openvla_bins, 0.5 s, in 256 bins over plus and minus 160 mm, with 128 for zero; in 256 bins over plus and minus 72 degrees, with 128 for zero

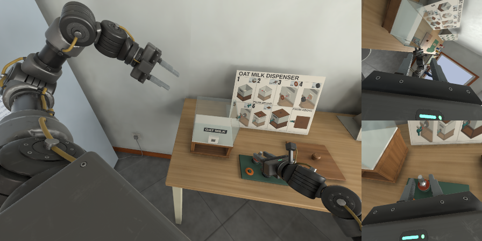R 346 150 675, -15 -16 97, 98 -13 13, 36. L -33 -137 531, 79 44 42, 60 -69 -40, 46. Base. Camera 654, 0 -71 -71

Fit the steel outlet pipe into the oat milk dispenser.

127 127 134 128 128 128 0 179 143 129 102 124 121 106 128 128 128
